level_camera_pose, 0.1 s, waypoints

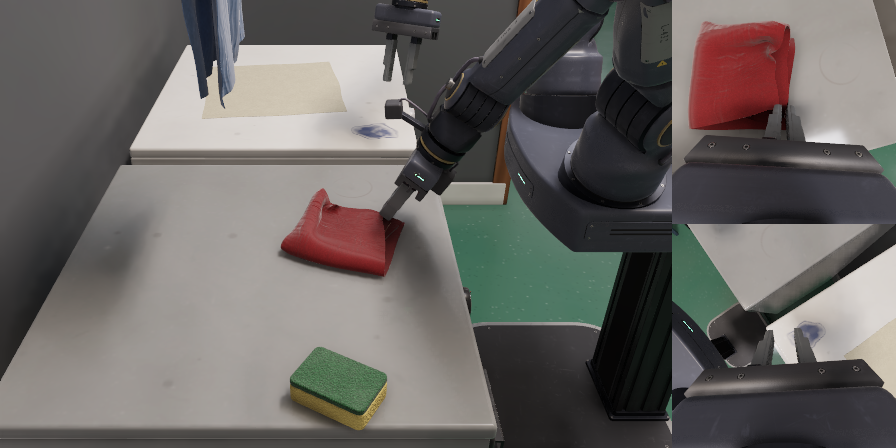R 113 458 1181, -14 95 -28, -89 0 46, 29. L 84 563 896, -48 86 14, 33 4 94, 7. Camera 590, 0 55 83, 100 0 0
R528614545486595472411500546029 L521641474452586514533504594007

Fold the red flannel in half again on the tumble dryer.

R528615545486595472411500545029 L521641473452587514533503594004
